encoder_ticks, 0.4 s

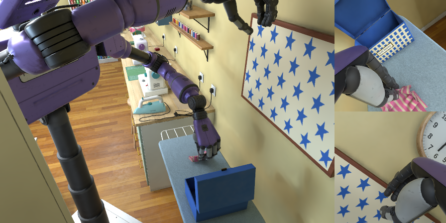R joints 113 -21 -85 52 65 -43 47, 789 508 1717, 37 37 -85, 60 60 53, 31, tips 26 54 218, 37 110 219, 7 110 219, -22 111 213, -48 114 191. L joints 7 59 -31 106 63 -45 -17, 591 468 940, -3 4 -100, -74 67 5, 0, tips 25 -67 218, 37 -89 220, 7 -87 219, -22 -88 213, -48 -92 191. Torso joints 788. Camera 1003 -496 1944, -47 70 -54, 85 52 -6
3336,1811,1078,2645,2783,1555,2587,31,26,54,218,37,110,219,7,110,219,-22,111,213,-48,114,191,2127,2724,1693,3252,2761,1535,1850,0,25,-67,218,37,-89,220,7,-87,219,-22,-88,213,-48,-92,191,788

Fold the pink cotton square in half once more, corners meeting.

3337,1810,1078,2645,2783,1554,2587,31,26,53,218,37,110,219,7,111,219,-22,110,213,-48,114,191,2136,2680,1677,3212,2737,1558,1830,0,30,-106,203,35,-68,212,8,-78,214,-22,-88,213,-48,-92,191,788
